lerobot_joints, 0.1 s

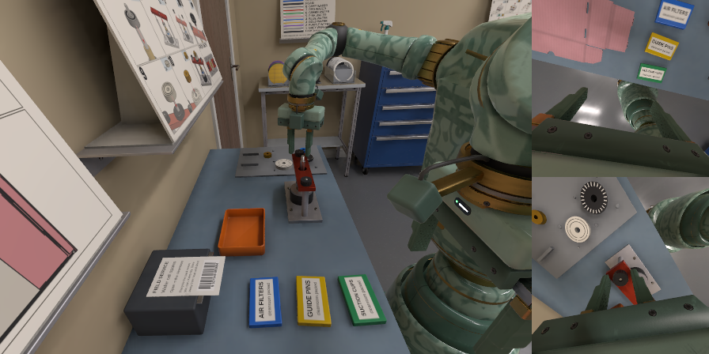R joints 115 46 -106 116 -113 98 -27, 446 -196 124, 1 0 -100, -91 42 -1, 36. L joints 102 69 -74 136 -122 127 -156, 346 272 188, 0 0 -100, 0 -100 0, 110. Torso joints 280. Base. Camera 531 438 434, 2 -85 -53, -100 1 -4
{"right_j1.pos": 115.0, "right_j2.pos": 46.5, "right_j3.pos": -105.8, "right_j4.pos": 116.4, "right_j5.pos": -112.9, "right_j6.pos": 97.6, "right_j7.pos": -27.0, "right_grip.pos": 33, "left_j1.pos": 101.7, "left_j2.pos": 69.1, "left_j3.pos": -74.0, "left_j4.pos": 136.5, "left_j5.pos": -121.6, "left_j6.pos": 127.1, "left_j7.pos": -156.3, "left_grip.pos": 100, "t1.pos": 280.4, "forward.pos": 0.0, "left.pos": 0.0, "turn_left.pos": 0.0}

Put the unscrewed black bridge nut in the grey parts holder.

{"right_j1.pos": 112.2, "right_j2.pos": 46.7, "right_j3.pos": -102.5, "right_j4.pos": 116.3, "right_j5.pos": -115.2, "right_j6.pos": 100.5, "right_j7.pos": 2.0, "right_grip.pos": 33, "left_j1.pos": 101.6, "left_j2.pos": 69.2, "left_j3.pos": -74.0, "left_j4.pos": 136.5, "left_j5.pos": -121.6, "left_j6.pos": 127.1, "left_j7.pos": -156.3, "left_grip.pos": 100, "t1.pos": 280.4, "forward.pos": 0.0, "left.pos": 0.0, "turn_left.pos": 0.0}
